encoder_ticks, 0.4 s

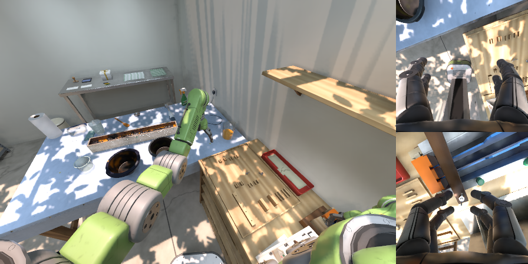R joints 74 -18 78 47 129 137 -125, 197 -597 160, 0 0 -100, -100 0 0, 33, tips 18 -24 146, 18 24 147, -18 24 147, -18 -24 147. L joints -23 67 -12 63 107 163 -140, 635 -38 293, 0 0 -100, 0 -100 0, 126, tips 18 74 147, 18 -74 147, -18 -74 147, -18 74 147. Torso joints 832. Base. Camera 116 -7 834, 73 -4 -68, -6 -100 0
2889,1842,2939,2585,3510,3604,621,33,18,-24,146,18,24,147,-18,24,147,-18,-24,147,1787,2810,1914,2760,3266,3897,455,126,18,74,147,18,-74,147,-18,-74,147,-18,74,147,832,0,0,2048

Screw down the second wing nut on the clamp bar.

2888,1851,2912,2594,3520,3588,657,33,18,-24,147,18,25,147,-18,24,147,-18,-25,147,1788,2810,1914,2760,3266,3898,454,126,18,74,147,18,-74,147,-18,-74,147,-18,74,147,832,0,0,2048
